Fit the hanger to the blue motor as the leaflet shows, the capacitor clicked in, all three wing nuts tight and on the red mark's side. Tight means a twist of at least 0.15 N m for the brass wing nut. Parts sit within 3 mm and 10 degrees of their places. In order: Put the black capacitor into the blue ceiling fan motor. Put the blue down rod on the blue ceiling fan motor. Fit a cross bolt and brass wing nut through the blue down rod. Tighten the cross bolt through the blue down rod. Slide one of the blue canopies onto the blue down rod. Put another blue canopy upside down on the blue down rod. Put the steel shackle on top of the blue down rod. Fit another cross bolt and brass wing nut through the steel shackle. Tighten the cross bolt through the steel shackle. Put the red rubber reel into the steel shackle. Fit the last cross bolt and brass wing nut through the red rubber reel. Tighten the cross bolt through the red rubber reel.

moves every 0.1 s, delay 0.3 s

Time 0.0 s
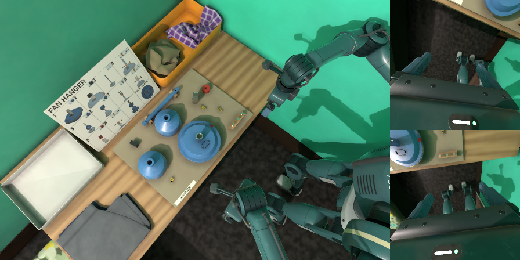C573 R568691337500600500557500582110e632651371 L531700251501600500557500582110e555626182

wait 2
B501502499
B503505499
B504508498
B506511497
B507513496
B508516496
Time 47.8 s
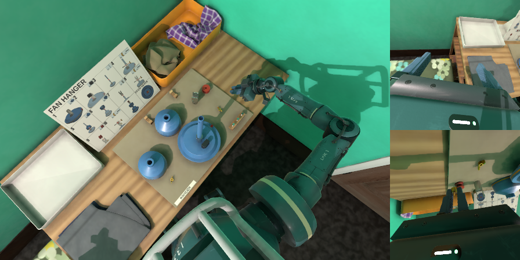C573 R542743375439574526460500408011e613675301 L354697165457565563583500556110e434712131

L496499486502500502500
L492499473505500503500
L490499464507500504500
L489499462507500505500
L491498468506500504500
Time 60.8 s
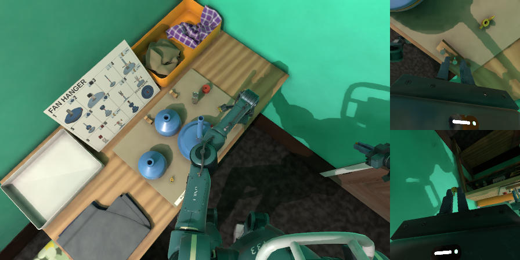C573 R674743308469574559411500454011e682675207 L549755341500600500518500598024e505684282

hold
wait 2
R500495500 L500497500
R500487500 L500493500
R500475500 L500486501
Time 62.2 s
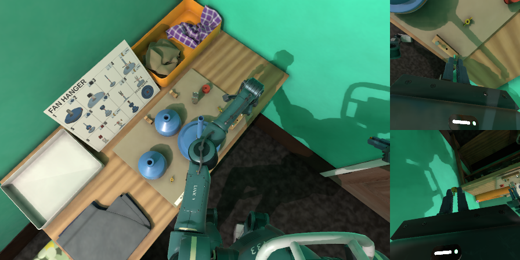C573 R674722308469574559411500454011e683667202 L550739347500600505518495598009e504677284

L501454517518500499500
R500499501 L501457510519500499500
L500463501518500498500
R500500500 L499470492518500498500
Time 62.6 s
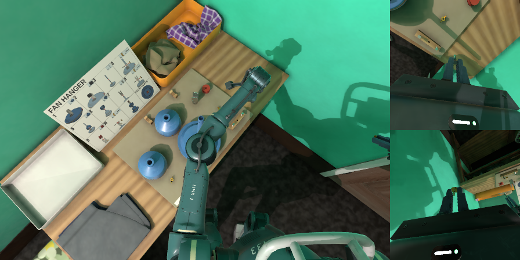C573 R674716308469574559411500454011e684666202 L551720358502597525518475595009e502667286

L498478484518500499500
L499486479519500499500
L499493477518500499500e472499497
L499497479515500499500
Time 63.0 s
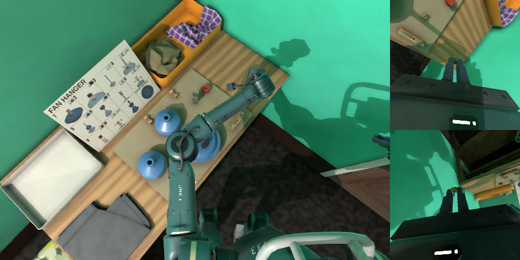C573 R674716308469574559411500454011e684666202 L550702359504585553517447583009e489663287

L499499484511500499500
L500501490508500499500
L500501494505500500500e494509498
L500501497502500500500e498511499
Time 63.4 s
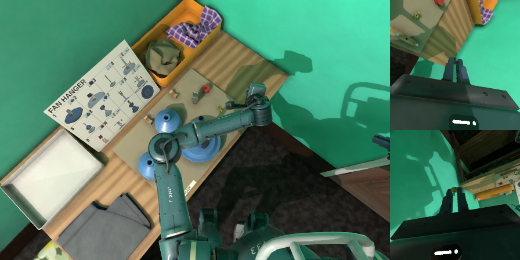C573 R674716308469574559411500454011e684666202 L550699350506569572516428568009e476662285

L500500498501500500500e498510499
hold
hold
hold
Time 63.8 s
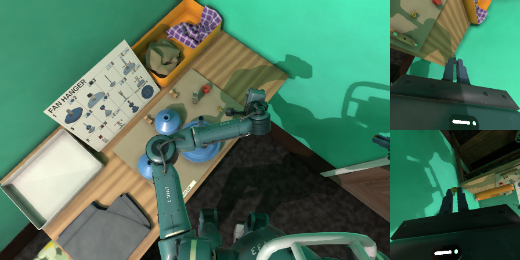C573 R674716308469574559411500454011e684665202 L550699347506565576515424563009e474666285

hold
L500501500
R500504500e500504500 L500504500e500504500
R500511500e500511500 L500511500e500511500
R500519500e500518500 L500519500e500519500
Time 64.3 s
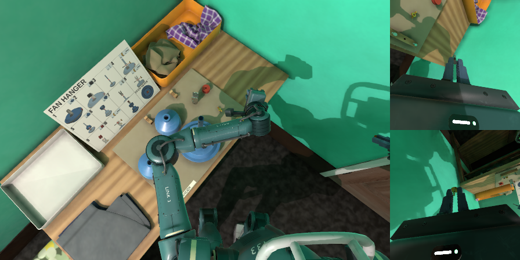C573 R674716308469574559411500454011e684666202 L550699347506564576515424563009e474667285

R500525500e500522501 L500525500e500524500
R500528500e500523501 L500528500e500526500
R500524500e500522500 L500525500e500523500
R500523500e500523500 L500523500e500523500
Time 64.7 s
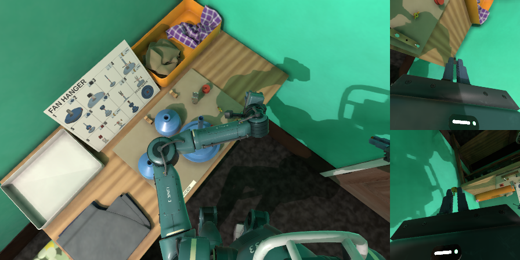C573 R674722308469574559411500454011e684670202 L550705347506564576515424563009e474671285

R500522500e500523500 L500521500e500522500
R500522500e500523500 L500522500e500523500
R500523500e500523500 L500523500e500523500
R500522500e500523500 L500522500e500523500
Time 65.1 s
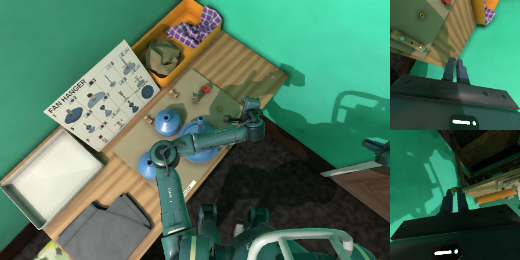C573 R674732308469574559411500454011e684680202 L550715347506564576515424563009e474682285

R500519500e500522500 L500519500e500520500
R500511500e500517499 L500511500e500514500
L500504500
R500500500
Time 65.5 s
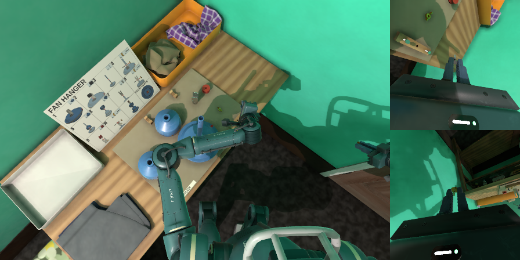C573 R674742308469574559411500454011e683689202 L550725347506564576515424563009e474691284

hold
hold
hold
L498501494499502499500e494507498
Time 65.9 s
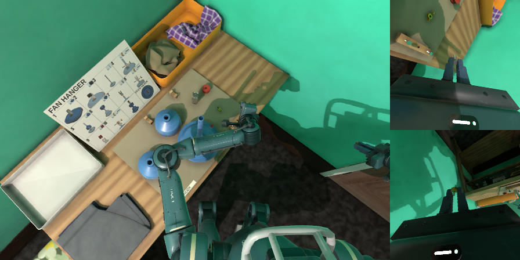C573 R674743308469574559411500454011e684694202 L550727347506564576515424563009e474695285

L495501487498505498500e486514495
L489504476496509496500
L485506467494512494500
L481509459493514492500
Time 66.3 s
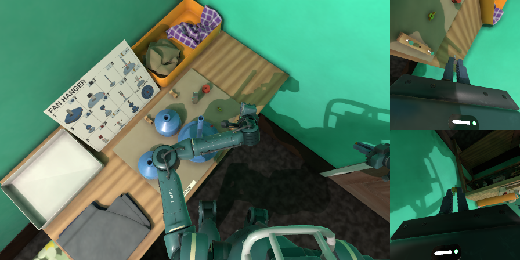C573 R674744308469574559411500454011e684694202 L549727345508565575516424563009e473696284

L479511457494514491500e449508472
L478512456495514490500e449507466
L477511454495513489500e448506459
L476509455496512487500e449503452
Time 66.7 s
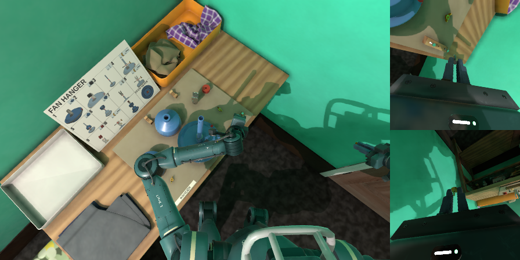C573 R674744308469574559411500454011e684694202 L542729331527569567520428566009e458701278

L474509455497510486500e451499445
L473508457499509485500e453492438
L471506458500508484500e459486432
L469504461502506483500
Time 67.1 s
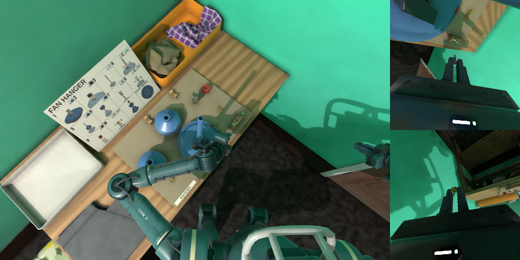C573 R674744308469574559411500454011e684693202 L532733313549566557520428566009e436704262

L467503466503504483500
L467502473505502483500
L467501481506499483500
L466501489508497484500
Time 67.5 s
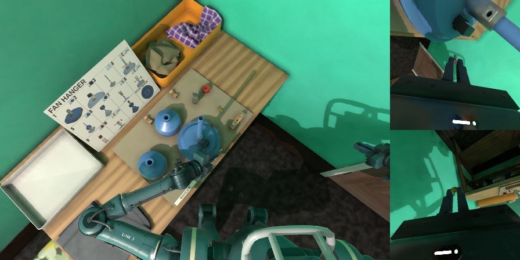C573 R674744308469574559411500454011e684694202 L521735297566554552511424564009e419698234

L466500497509495485500
L467500505510492486500
L469501512511490488500
L471503520512489490500
